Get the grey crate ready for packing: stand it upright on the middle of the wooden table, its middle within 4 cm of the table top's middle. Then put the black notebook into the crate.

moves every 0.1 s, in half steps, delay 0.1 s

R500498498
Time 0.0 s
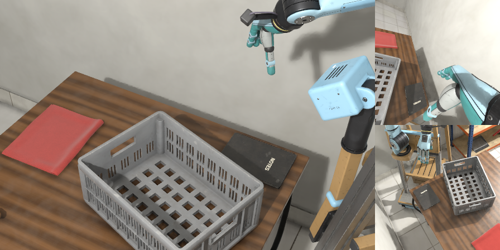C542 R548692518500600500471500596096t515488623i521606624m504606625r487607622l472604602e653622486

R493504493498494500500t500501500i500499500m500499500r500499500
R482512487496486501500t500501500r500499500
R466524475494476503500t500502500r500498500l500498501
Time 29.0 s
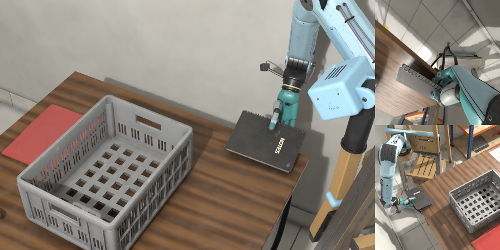C542 R571788557461518410507598517007t517534625i529555624m503557624r488557622l473557608e589667554

R487476468i490482492m501492497r500495498
hold
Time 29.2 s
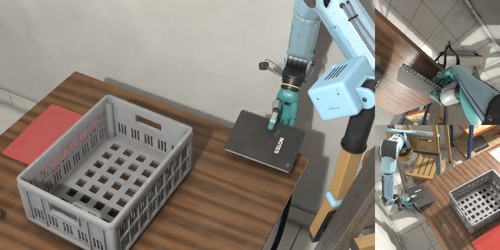C542 R569786554461518410507598517007t517534625i529555624m503557624r488557622l473557608e588664552

hold
Rt503538481i490481491r501495498
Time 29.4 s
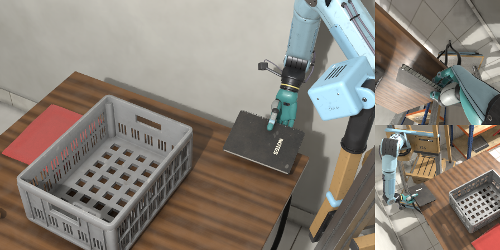C542 R569786553461518410507598517007t517533625i529554624m504556624r487557622l473557608e588664551

R500498498
hold
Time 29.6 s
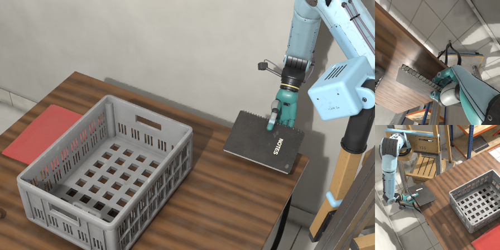C542 R569786553461518410507598516007t516534624i526556625m504557624r488557621l473557608e588664551

R497486494t505537481i496480490
R492462487500502500500
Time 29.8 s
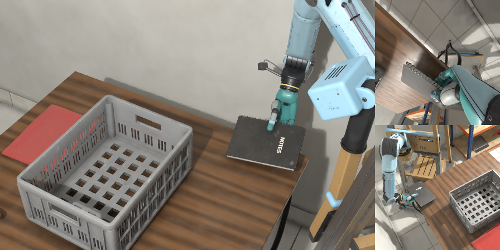C542 R569786553461518409507598516007t516535624i522557625m504557624r488555621l473557608e588664551

R483428482
R475394482504502497500i501480491e520422424
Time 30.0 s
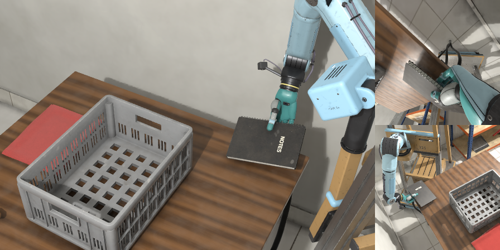C542 R568783552461518410507598516007t516536624i518559625m504556624r488554620l473557608e589660548

R469370483504502497500e530408408
R465358481506502497500t503535482i500478491r500499500e539406399
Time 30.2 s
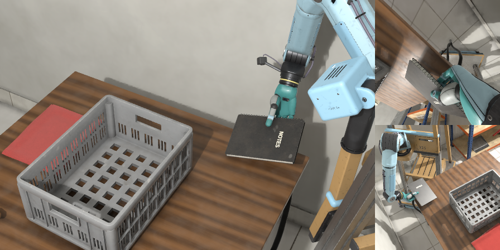C542 R565772551461520410508598518007t518536624i524559625m504557625r488555621l473557608e591653541

R458356480t502535481i496477489r500498499e546412404
R452360477506502499500
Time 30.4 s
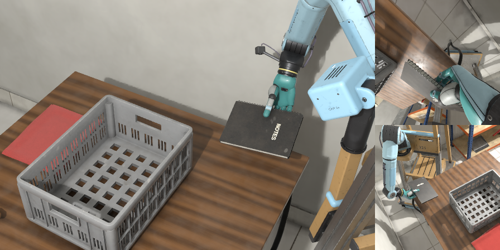C542 R562761549460522411509598520007t517536624i522559626m504557625r488555621l473557608e595645533

R435372472506502499500
R413390463506504497500t502534482i499477490
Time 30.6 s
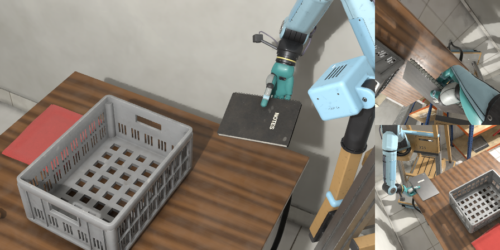C542 R558750548459524412510597522006t517537624i520559625m504557625r488554620l473557608e599639526

R394418454506504497500
R377446448
